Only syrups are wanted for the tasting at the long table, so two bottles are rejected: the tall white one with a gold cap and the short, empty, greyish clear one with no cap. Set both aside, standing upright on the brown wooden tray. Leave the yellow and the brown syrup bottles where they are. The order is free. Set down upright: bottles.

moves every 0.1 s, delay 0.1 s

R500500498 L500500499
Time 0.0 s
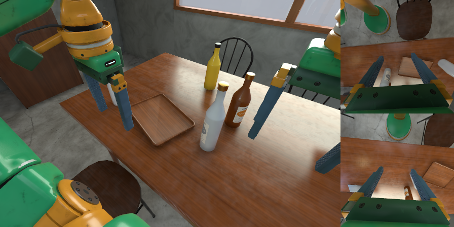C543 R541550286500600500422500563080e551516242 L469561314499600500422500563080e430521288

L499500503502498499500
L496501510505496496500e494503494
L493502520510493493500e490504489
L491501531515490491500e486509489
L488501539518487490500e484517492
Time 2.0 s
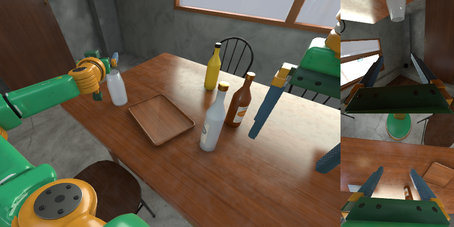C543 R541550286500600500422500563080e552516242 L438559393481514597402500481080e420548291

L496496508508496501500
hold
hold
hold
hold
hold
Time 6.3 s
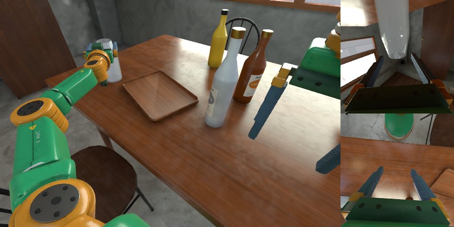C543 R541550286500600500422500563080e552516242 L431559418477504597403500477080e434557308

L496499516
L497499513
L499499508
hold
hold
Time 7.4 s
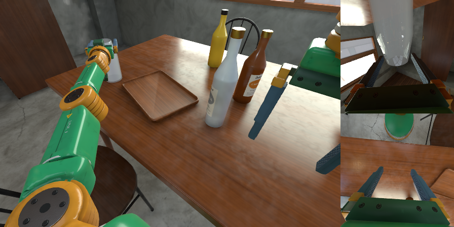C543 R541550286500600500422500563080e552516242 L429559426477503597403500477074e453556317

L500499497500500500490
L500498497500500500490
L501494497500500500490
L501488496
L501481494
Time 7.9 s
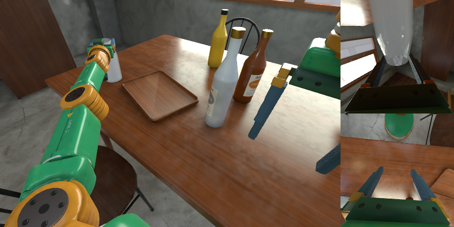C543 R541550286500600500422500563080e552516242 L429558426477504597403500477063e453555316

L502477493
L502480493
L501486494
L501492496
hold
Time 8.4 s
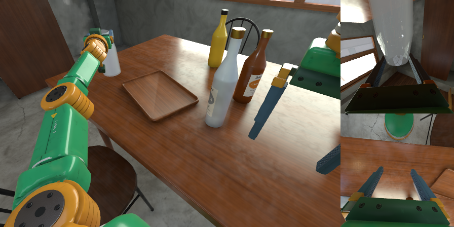C543 R541550286500600500422500563080e552516242 L430549424477504597403499477063e446553314

hold
hold
hold
L509499496500503500500
L519499495500507500500
L529498492501511500500
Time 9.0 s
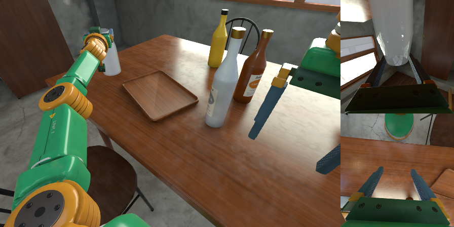C543 R541550286500600500422500563080e552516242 L432549424479504598402500479063e445553314

L539498488500514500500
L546499483500516500500
L549500478500517500500
L549500475500517500500
L546500474500516501500
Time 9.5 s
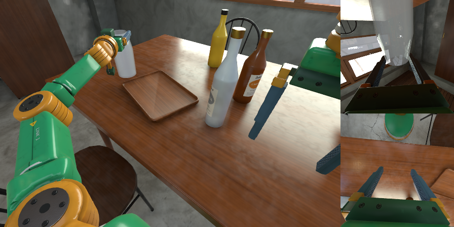C543 R541550286500600500422500563080e552516242 L453548417504504600400500504063e435554309

L539502475500513500500
L531506479500510500500
L520513486500507500500
L510517493500504500500
L505516497
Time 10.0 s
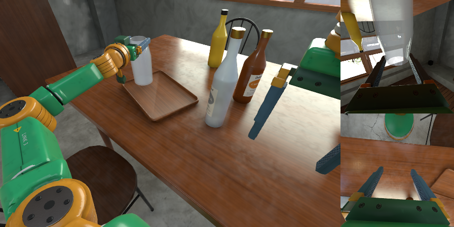C543 R541550286500600500422500563080e551516242 L471551406524504597403500524063e430554304

L502512498
L500508498
L499506498
L500504498
hold
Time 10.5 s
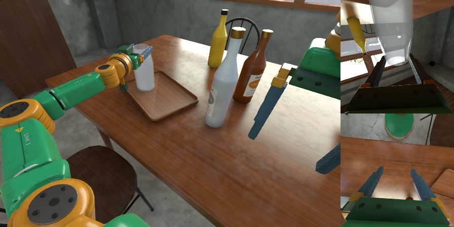C543 R541550286500600500422500563080e551516242 L472557406526503597403500526063e429555304

hold
L500500500500500500500
hold
hold
hold
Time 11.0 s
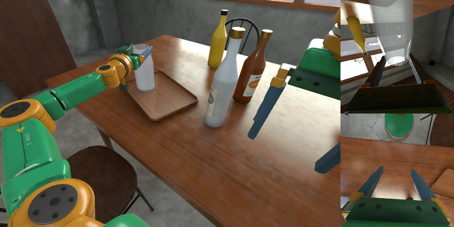C543 R541550286500600500422500563080e551516243 L472557406526503597403500526063e430555305

hold
L500499498
hold
hold
hold
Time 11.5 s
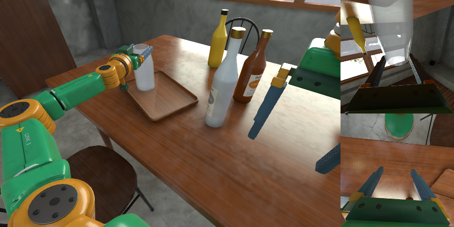C543 R541550286500600500422500563080e551516242 L472557406526503597403500526063e430555304

L500499499500500500517
hold
hold
hold
L500498497
L498495490
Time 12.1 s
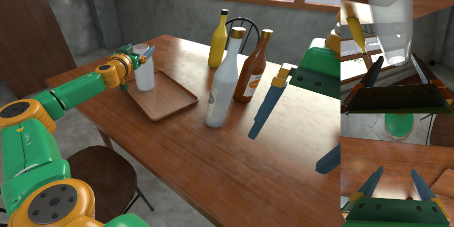C543 R541550286500600500422500563080e552516242 L472557406526503597403500526080e430555304

L496491483499500500500
L497486475499501500500
L502482469499503501500
L514483465497507501500
L526486463496512501500
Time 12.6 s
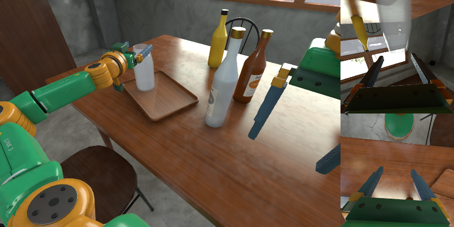C543 R541550286500600500422500563080e552516242 L471552396527505596404500527080e423552298

L532488461495515502500
L535489459495516503488
L537490457496517503500
L537490456496518502500
L538490455497519502500e499497497
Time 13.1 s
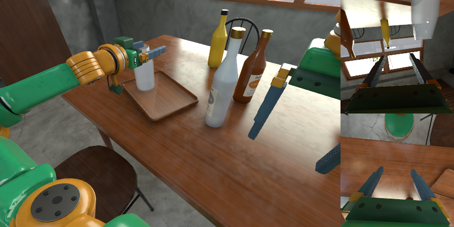C543 R541550286500600500422500563080e551516243 L488545375550514586414499550068e419547291

L539490455497520502500e501499501
L537490456498520502500e503499504
L534491457498519502500
R500500499 L531491459498519502500
L528491463499517501500
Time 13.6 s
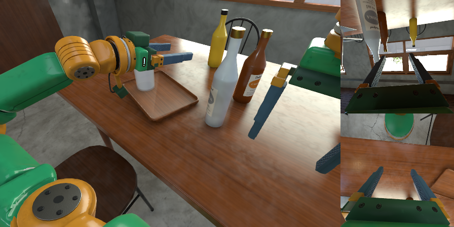C543 R541550286500600500422500563080e551516243 L507540352574521564435499576068e420546292

L521493472500513501500
L514495481500509501500
L508497489500506500500
hold
hold
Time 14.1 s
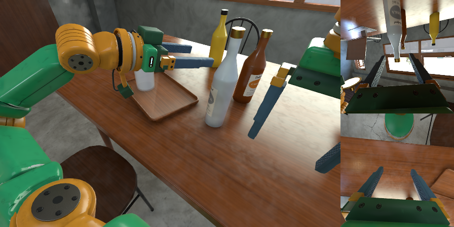C543 R541550286500600500422500563080e551516243 L516537339585524547452499588068e423548297

hold
L508500502
L518500506
L528500511
L534499514e541517534
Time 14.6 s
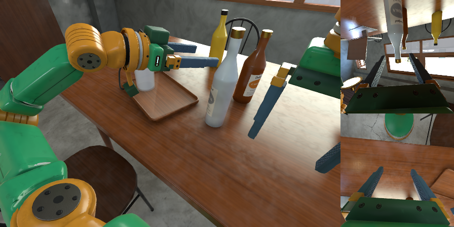C543 R541550286500600500422500563080e551516243 L520537341586524546453499588068e428551303

L535499515500500499500
L532499514
L528499512
L525499510
L521500508
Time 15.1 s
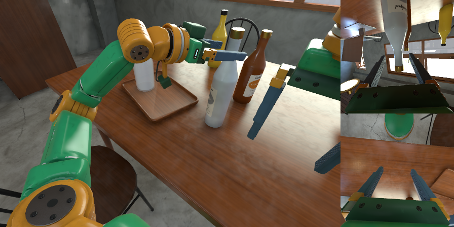C543 R541550286500600500422500563080e551516242 L537538349586524545454500589068e448558315

L515499506
L508499503
hold
hold
hold
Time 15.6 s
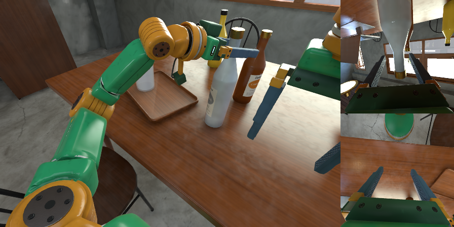C543 R541550286500600500422500563080e551516242 L544538352586523546453500588068e456558317

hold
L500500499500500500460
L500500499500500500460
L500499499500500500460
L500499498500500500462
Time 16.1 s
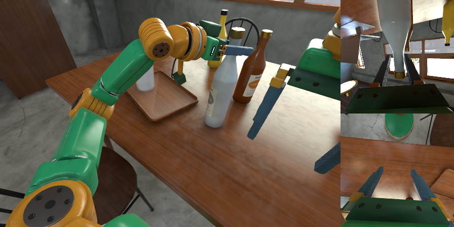C543 R541550286500600500422500563080e551516242 L544538352586523546453500588028e455558317

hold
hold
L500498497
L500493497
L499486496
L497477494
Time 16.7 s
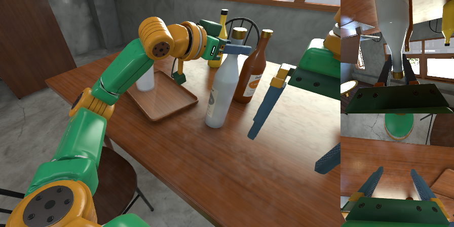C543 R541550286500600500422500563080e551516242 L544538352586524546453500588025e456557317

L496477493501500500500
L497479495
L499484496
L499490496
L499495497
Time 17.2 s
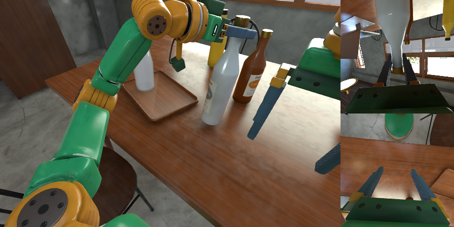C543 R541550286500600500422500563080e551516242 L543528350586524545453500588027e459552317

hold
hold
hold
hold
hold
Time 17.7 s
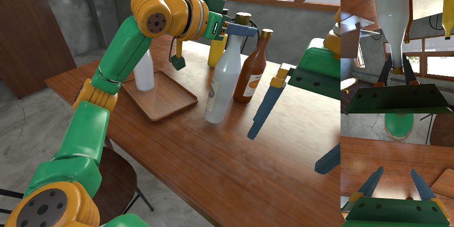C543 R541550286500600500422500563080e551516241 L543528350586523546453500588025e459552317

hold
hold
L494496504500498500500
L486494511500495500500
L477493518501492500500
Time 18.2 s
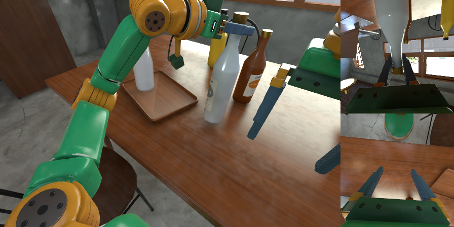C543 R541550286500600500422500563080e551516242 L541527352585524547451500587025e458552317

L471492524501489500500
L467491529500487500500
L464491531500486500500
L464492531501486499500
L464494531501486499500
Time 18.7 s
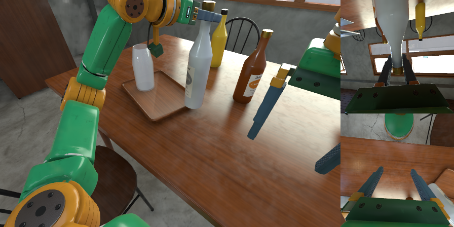C543 R541550286500600500422500563080e551516241 L524524368572524565434499575025e453550316

L465497531500486500500
L468500530499487500500
L474504524500489500500
L480508517500491500500
L488512508499495500500
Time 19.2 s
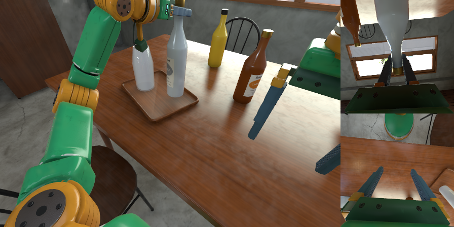C543 R541550286500600500422500563080e552516241 L508526385556522579419499558025e450551315

L495514501
L499512497499499501500
L500508496e495502497
L500506497
L500504497
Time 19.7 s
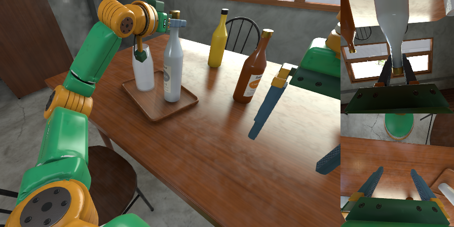C543 R541550286500600500422500563080e551516241 L506533388554522581417499555025e446554314

L500502497
hold
hold
L500499499500500500500
hold
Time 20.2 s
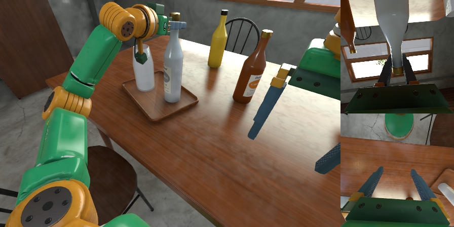C543 R541550286500600500422500563080e551516242 L506533388554522581417499555025e445554314

hold
hold
hold
L501500499500500500540
L501500499500500500540
L501500499500500500540
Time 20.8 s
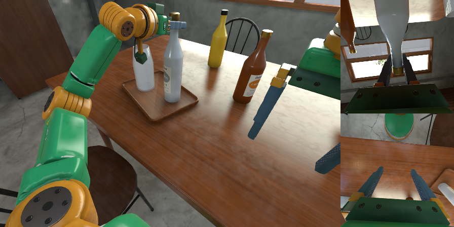C543 R541550286500600500422500563080e551516242 L506533388554522581417499555038e445554314

L500500498500500500531
hold
hold
L499499496
L495499489499500501500
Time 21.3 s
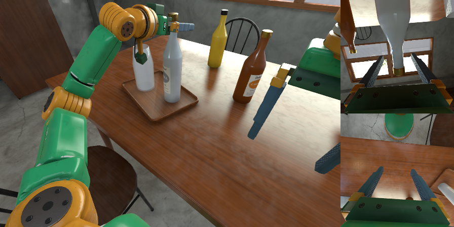C543 R541550286500600500422500563080e551516242 L506534388554522581417500555080e445554314

L489498481
L483495473
L480493467
L478495464
L479497466
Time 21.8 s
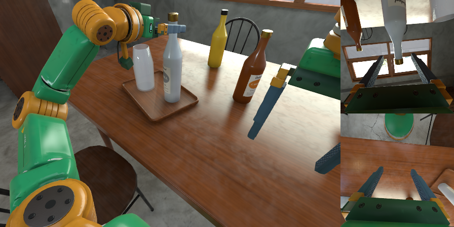C543 R541550286500600500422500563080e551516242 L498531375553522582416499555080e435553309

L484498474
L491499483
L496500492
hold
hold
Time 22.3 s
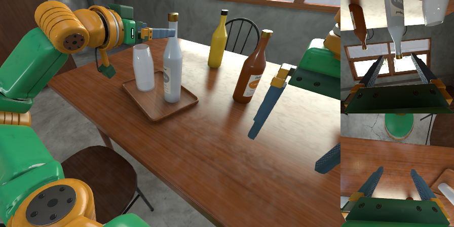C543 R541550286500600500422500563080e551516243 L492531366553523581417499555080e424549299

hold
hold
hold
hold
hold
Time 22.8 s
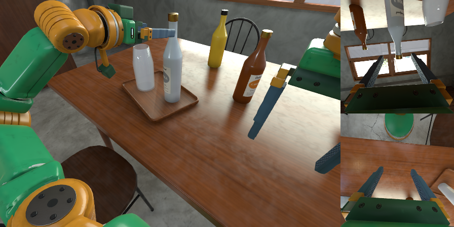C543 R541550286500600500422500563080e551516243 L491531366554523581417499555080e424549298

hold
hold
hold
hold
hold
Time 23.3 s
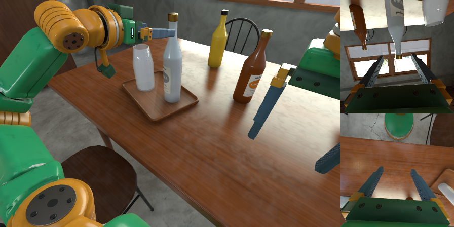C543 R541550286500600500422500563080e551516243 L491531366554523581417499555080e424549298

done
